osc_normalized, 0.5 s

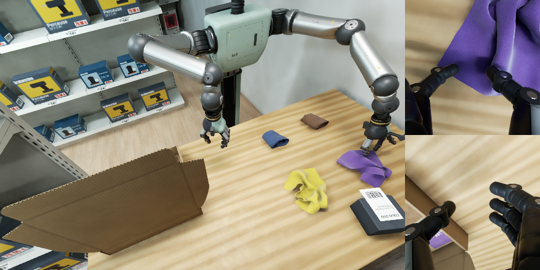R 502 -331 186, 0 0 -100, 50 87 0, 45, tips 0 -32 145, 23 31 147, 0 31 147, -23 30 147. L 761 319 54, 30 5 -95, 5 -100 -4, 35, tips 0 27 145, 23 -98 133, 0 -26 147, -23 -103 129. Base. Camera 983 -493 805, -65 15 -74, 35 93 -12

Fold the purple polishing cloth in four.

[0.002, -0.001, -0.001, 0.000, 0.000, 0.000, 0.29, 0.000, 0.000, 0.000, 0.000, 0.000, 0.000, 0.000, 0.000, 0.000, 0.000, 0.000, 0.000, 0.050, -0.275, 0.023, 0.036, 0.002, -0.035, 0.30, 0.000, 0.012, -0.001, 0.000, 0.000, 0.000, 0.000, -0.007, 0.001, 0.000, 0.000, 0.000, 0.000, 0.000, 0.000]
